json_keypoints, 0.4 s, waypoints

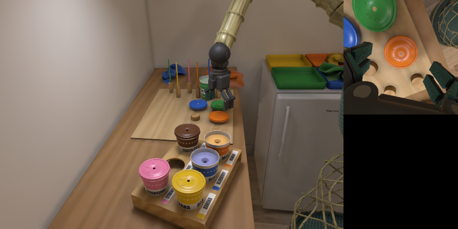R 616 -185 892, 0 0 -100, -71 71 0, 110. Camera 555 854 1438, 23 -84 -49, -97 -22 -8
{"arm": {"points": [616.4, -185.1, 1012.3, 662.1, -230.8, 892.1, 570.3, -139.0, 892.4]}}

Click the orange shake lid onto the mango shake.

{"arm": {"points": [616.2, -185.0, 1007.0, 662.4, -231.0, 887.0, 570.1, -138.5, 887.1]}}
